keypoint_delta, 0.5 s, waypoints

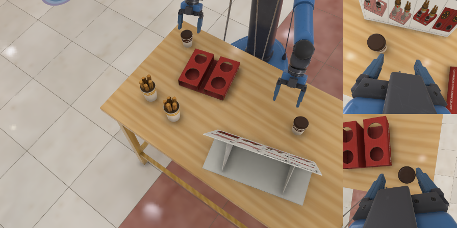R -73 1311 1167, -17 87 -47, -94 0 35, 86. L 322 1318 739, -23 82 -53, -92 0 40, 86. Camera 1436, -11 88 47, 99 12 0

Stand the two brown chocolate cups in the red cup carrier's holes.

R499518531482500497498500510 L541512453519500471541500513
